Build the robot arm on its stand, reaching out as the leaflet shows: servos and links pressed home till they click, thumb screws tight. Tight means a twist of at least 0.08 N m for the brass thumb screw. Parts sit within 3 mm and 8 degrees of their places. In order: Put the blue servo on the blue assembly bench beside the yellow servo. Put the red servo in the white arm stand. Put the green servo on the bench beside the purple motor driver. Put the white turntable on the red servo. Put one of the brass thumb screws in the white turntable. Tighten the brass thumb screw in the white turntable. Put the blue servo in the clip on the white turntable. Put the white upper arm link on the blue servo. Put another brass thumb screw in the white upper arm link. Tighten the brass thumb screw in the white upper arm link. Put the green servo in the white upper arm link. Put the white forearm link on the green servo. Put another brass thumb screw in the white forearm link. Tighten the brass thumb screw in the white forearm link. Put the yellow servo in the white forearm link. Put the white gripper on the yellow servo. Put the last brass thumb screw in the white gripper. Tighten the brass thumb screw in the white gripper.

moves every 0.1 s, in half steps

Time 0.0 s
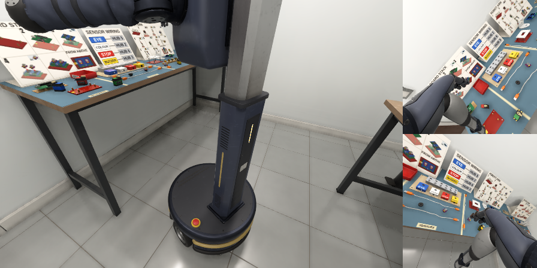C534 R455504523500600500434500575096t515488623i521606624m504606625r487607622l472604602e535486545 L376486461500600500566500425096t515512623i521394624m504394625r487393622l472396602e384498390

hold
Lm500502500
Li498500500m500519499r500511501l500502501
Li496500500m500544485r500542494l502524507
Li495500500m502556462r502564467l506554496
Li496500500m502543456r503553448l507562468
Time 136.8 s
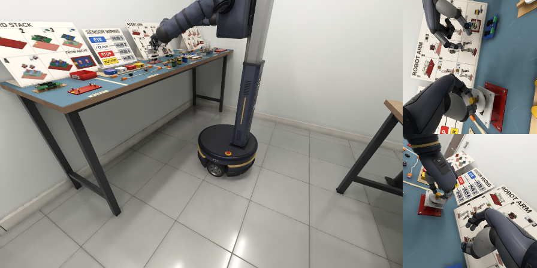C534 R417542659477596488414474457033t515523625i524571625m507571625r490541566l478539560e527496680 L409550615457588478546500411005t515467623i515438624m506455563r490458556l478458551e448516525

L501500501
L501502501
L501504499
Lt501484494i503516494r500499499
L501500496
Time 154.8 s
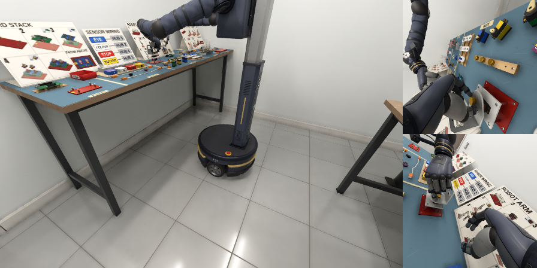C534 R417541659477596488414474456033t515523625i524571625m507571625r490541566l478539560e527496680 L409551614466587535429500430011t515471624i516434625m506456568r491460560l479460554e445509516

L507500504500424500500e505504450
R500500500 L506500505500426500500t500502500i499500500m500500502r500500502l500500502e511520473
L506500505501428501500t500503500i500499500l500500503e514528494
L502500507501428501500m500499503e513528512
L500498508500426500500t500497500i500502500m500500505r499500505l500501504
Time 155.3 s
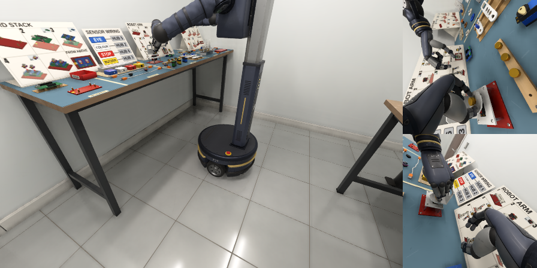C534 R417541659477596488414474456033t515523625i524571625m507571625r490541566l478539560e526496680 L410551614452588504491500400014t515474624i515433625m506456570r491460562l478460557e448514511

L500498508499414501500
L498498509497404503500
L497498506499428501500t500497500i500503500
L497498503499470501500
R500500500 L500500500t500501500
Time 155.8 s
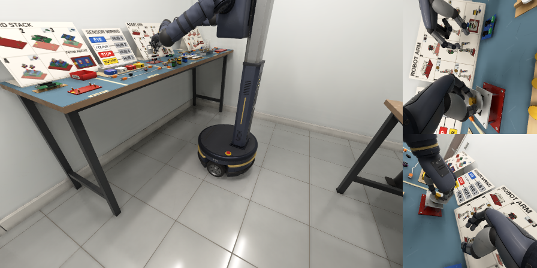C534 R417541659477596488414474456033t515523625i524571625m507571625r490541566l478539560e526496680 L409551615457587477546500411008t516469624i515436625m506456574r490460566l478461560e451520525

Lt500492498i501506498m500500499r500500499l501500499
Lt501485495i502513495m500500497r500500497l501500497
L500500500t501483495i502516495
Lt502483494i503517494m500500497r500500497
L501500496500532500500t501482494i503517494m500500497r500500497l501499497
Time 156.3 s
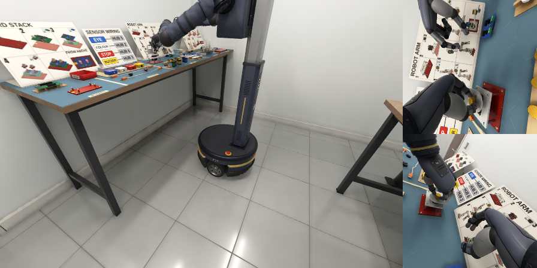C534 R417542660477596488414474456033t515523625i524571625m507571625r490541566l478539560e526496680 L410551615456587478543499410004t516467624i516438624m506456571r490460563l479461557e452520526

L502502491500578500500t501483494m500500497
L501502490503592500500t501481493m500500497r500500497
L500502492503584500500t503480493i503518494m500500497r500499497l500500498
L498502493501576499500i503518493m500500497l500500498
L497502494501572499500t503481493i503517494m500500497r500499497l500500498
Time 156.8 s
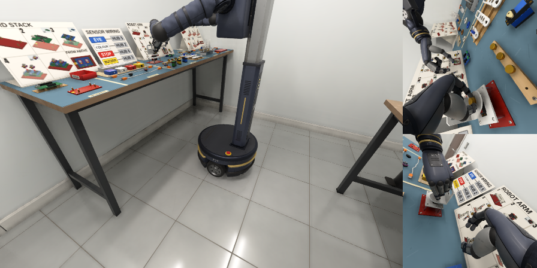C534 R417541659477596488414474456033t515523625i524571625m507571625r490541566l478539560e526496680 L410551614452587513473500404004t515467624i516439624m507456566r490460559l479460553e447513510

L497502494501572499500t502482494i502516495m500500497l500499498
L494502495501572499500t502483494i502514495r500499498
L494502497501572499500t501485495i501513496m500499498
L493502499500576500500t501487496i501512496r500499499l500499499
L493502499500578500500t501488496i502511496r500498499
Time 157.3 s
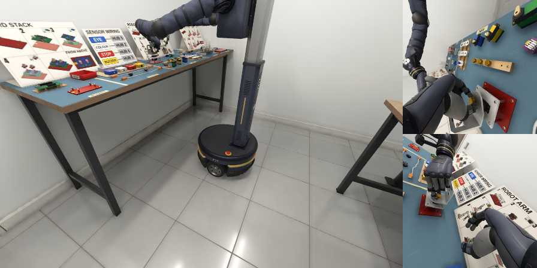C534 R417541659477596488414474456033t515523625i524571625m507571625r490541566l478539560e526496680 L409551613472587541418500443005t516467624i515438625m507455563r490459556l478459551e445509518

L494502500501568499500t500492498i501507498r500499500
L497502503501538499500t500498500i500502500r500501500
L502502504499502499500t500501500i500499500l500501501
L504502504497462500500t500502500i500498500
L506502505497434500500t499503500i500497500
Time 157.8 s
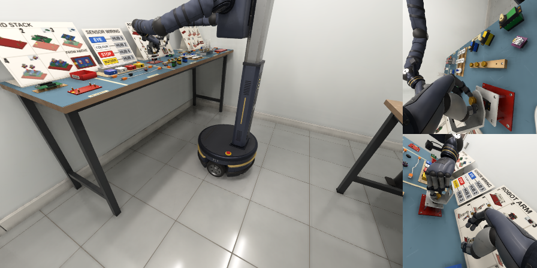C534 R417542659477596488414474456033t515523625i524571625m507571625r490541566l478539560e526496680 L409551614477587543412500452009t516469624i516436625m507455563r490459556l478459552e445507525

L507500504500426500500i500497500e504520418
L507500504500426500500t500502500
L509500505500426500500t500502500i500499500m500501502r500500501l501500501
R500500500 L506500505500426500500t500503500m500501505r500500503l500500502e510520474
L503500506500428500500m500500506r500501504l500500503e512528495
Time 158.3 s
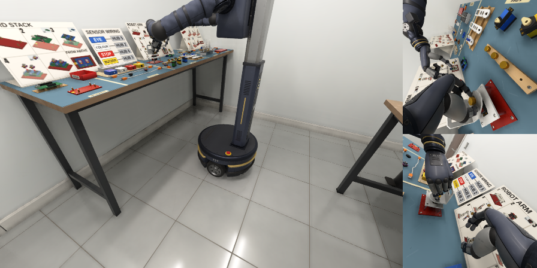C534 R417542659477596488414474456033t515523625i524571625m507571625r490541566l478539560e526496680 L409551614456587520458500409012t515472624i516434625m507456565r490459557l478460552e446511510

L502500507500428500500i500499500m500500506r500501506l500501502
L502500507500426500500t500497500i500502500m499500507r500500507l501501506
L500500508499414501500t500496500i500504500
L499500510499404501500t500496500
L498498509499428501500t500497500i500504500r500500501
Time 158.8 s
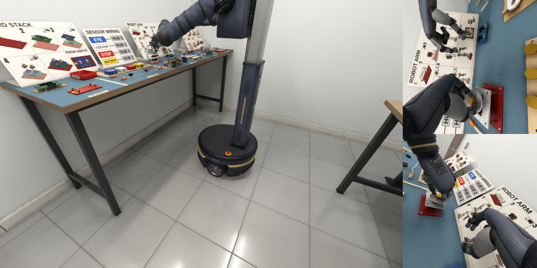C534 R417541659477596488414474456033t515523625i524571625m507571625r490541566l478539560e526496680 L410551615456588481539500408008t515470624i516436625m506456574r490459566l479461559e450519521

R500500500 L499498504499470501500t501490497i501509497r500500499
R501500499 L500500497499526501500t502477492i503521492m500500497r500500497l500500498
R500498497 L501502490500576500500t501481494i502515494l501500497
L501500487500592500500t501481494i502515495r500500497
L498502490500584500500t501480492i503517493m500500497r500500497l501499498
